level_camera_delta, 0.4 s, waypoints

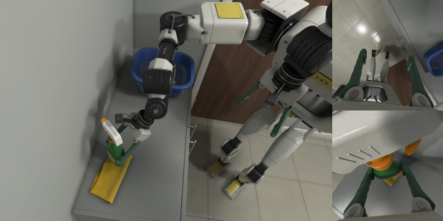R -97 737 339, -54 78 -32, -51 0 86, 79. L 342 488 364, 0 100 0, -62 0 78, 124. Camera 861, 10 80 59, 99 -12 0

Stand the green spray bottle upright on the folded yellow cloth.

R482510456499495502487 L501500500
